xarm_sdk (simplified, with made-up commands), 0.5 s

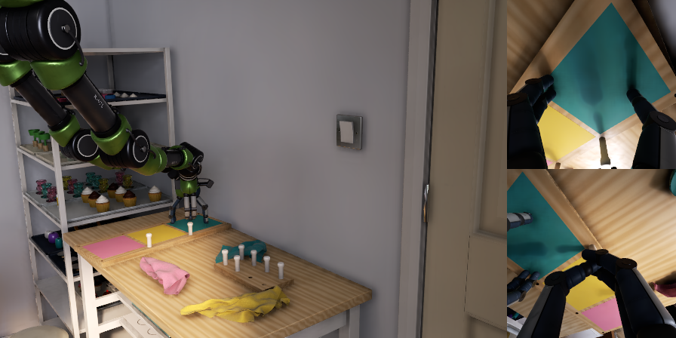R 609 151 862, 0 0 -100, -42 -91 0, 0, tips 0 8 138, 12 -5 142, -12 -5 142. L 667 263 814, 0 1 -100, 71 -70 -1, 107, tips 0 62 146, 12 -62 147, -12 -61 147. Base. Camera -204 -1303 1383, 59 78 -21, 80 -60 -3
right.set_servo_cartesian([608.8, 150.9, 861.9, 179.8, 0.1, -25.1])
right.set_gripper_position(0)
right.move_thumb(0.0, 7.6, 137.7)
right.move_index(11.5, -4.7, 141.9)
right.move_middle(-11.5, -5.0, 141.7)
left.set_servo_cartesian([666.8, 262.7, 813.5, -179.7, -0.3, 45.4])
left.set_gripper_position(719)
left.move_thumb(0.0, 62.4, 146.2)
left.move_index(11.5, -61.9, 146.5)
left.move_middle(-11.5, -60.8, 147.0)
base.move(0.0, 0.0, 0.0)

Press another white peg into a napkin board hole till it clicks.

right.set_servo_cartesian([605.9, 150.4, 865.1, 179.7, 0.2, -25.1])
right.move_thumb(0.0, 0.4, 143.0)
right.move_index(11.5, -0.1, 144.6)
right.move_middle(-11.5, -0.1, 144.5)
left.set_servo_cartesian([664.7, 263.1, 808.1, -180.1, -0.3, 45.2])
left.set_gripper_position(725)
left.move_thumb(0.0, 62.6, 146.2)
left.move_index(11.5, -62.0, 146.4)
left.move_middle(-11.5, -61.3, 147.2)
base.move(0.0, -0.1, 0.0)
